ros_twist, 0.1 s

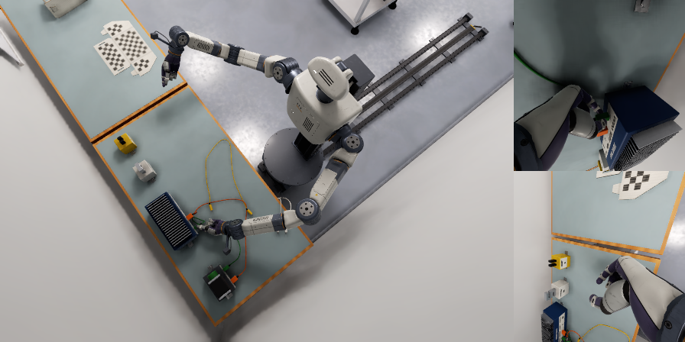R 542 -534 209, 67 69 -27, 19 -51 -84, 13, tips 15 27 124, 15 67 126, 6 43 74, -10 40 66, -21 39 59. L 803 99 43, 66 -75 -8, -1 -12 99, 0, tips 15 -38 123, 16 -60 125, 7 -45 63, -10 -43 56, -22 -42 51. Base. Camera 677 278 1450, -18 -16 -97, -80 59 5

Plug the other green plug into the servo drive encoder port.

right_twist: {linear: {x: 0.000, y: 0.000, z: 0.000}, angular: {x: 0.00, y: 0.00, z: 0.00}}
right_gripper: {position: 0.013}
right_thumb: {thumb_x: 0.000, thumb_y: 0.000, thumb_z: 0.000}
right_index: {index_x: 0.000, index_y: 0.000, index_z: 0.000}
right_middle: {middle_x: 0.000, middle_y: 0.000, middle_z: 0.000}
right_ring: {ring_x: 0.000, ring_y: 0.000, ring_z: 0.000}
right_little: {little_x: 0.000, little_y: 0.000, little_z: 0.000}
left_twist: {linear: {x: 0.009, y: -0.001, z: 0.006}, angular: {x: 0.00, y: 0.00, z: 0.00}}
left_gripper: {position: 0.000}
left_thumb: {thumb_x: -0.011, thumb_y: -0.004, thumb_z: -0.007}
left_index: {index_x: 0.000, index_y: 0.000, index_z: 0.000}
left_middle: {middle_x: 0.000, middle_y: 0.000, middle_z: 0.000}
left_ring: {ring_x: 0.000, ring_y: 0.000, ring_z: 0.000}
left_little: {little_x: 0.000, little_y: 0.000, little_z: 0.000}
cmd_vel: {linear: {x: 0.000, y: 0.000}, angular: {z: 0.00}}
